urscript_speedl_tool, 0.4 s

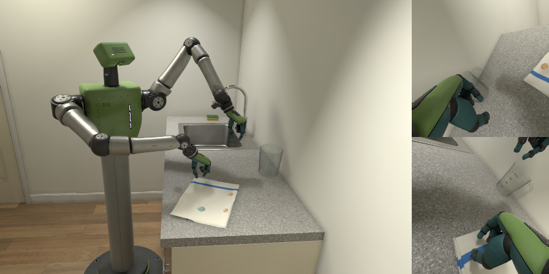R 3 660 1216, 0 100 0, 89 0 46, 12, tips 15 27 124, 15 66 126, 6 44 74, -10 40 66, -22 39 59. L 177 504 1346, 2 100 0, -86 2 51, 13, tips 15 -27 124, 15 -66 125, 6 -43 74, -10 -40 66, -21 -39 60. Camera 701, 2 36 93, 100 -4 0

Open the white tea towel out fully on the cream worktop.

speedl(in_tool([0.000, 0.002, 0.003, -0.01, -0.01, -0.01]), a=5) # right
rq_move(221) # right
set_thumb([0.000, 0.000, 0.000]) # right
set_index([0.000, 0.000, 0.000]) # right
set_middle([0.000, 0.000, 0.000]) # right
set_ring([0.000, 0.000, 0.000]) # right
set_little([0.000, 0.000, 0.000]) # right
speedl(in_tool([0.001, -0.001, -0.001, -0.01, 0.00, 0.02]), a=5) # left
rq_move(222) # left
set_thumb([0.000, 0.000, 0.000]) # left
set_index([0.000, 0.000, 0.000]) # left
set_middle([0.000, 0.000, 0.000]) # left
set_ring([0.000, 0.000, 0.000]) # left
set_little([0.000, 0.000, 0.000]) # left
